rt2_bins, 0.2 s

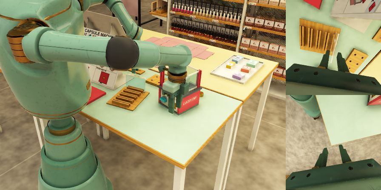R 507 -130 223, 0 0 -100, 61 80 0, 37. L 316 351 139, 0 0 -100, 39 92 0, 24. Base. Camera 437 -1048 831, -5 85 -52, 100 5 0

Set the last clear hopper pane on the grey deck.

0 128 128 128 128 128 128 170 125 126 120 128 128 128 199 128 128 128
